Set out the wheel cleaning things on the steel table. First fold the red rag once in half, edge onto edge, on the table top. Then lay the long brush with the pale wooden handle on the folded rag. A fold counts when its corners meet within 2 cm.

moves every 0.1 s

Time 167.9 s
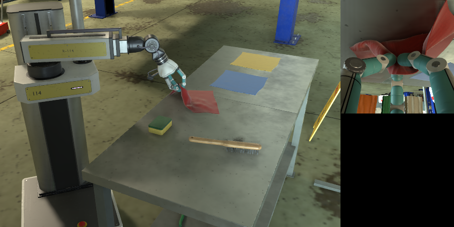C529 R512679638551586499544475586005t500489645i509504644m491505644e456625636

R500525500e501523500
R500520500e499521499
R500511500e498512499
hold
hold
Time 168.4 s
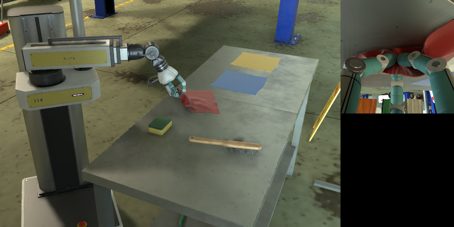C529 R512686638551586499544474586005t500489645i509504644m491505644e456633636

hold
hold
R496501499498501501500
R491502499495502502500
R486503500491503504500
R483503499488503505500
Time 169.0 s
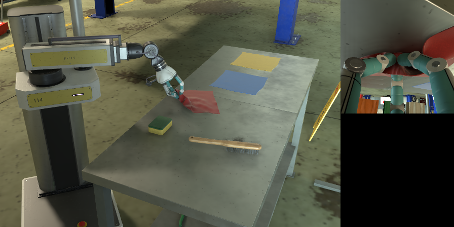C529 R509686638549587492547482587005t500489645i509504644m491505644e454633639

R481502499487503505500
R481501499488504505500
R485500499490503504500
R490499500493502503500
R494499500496501502500
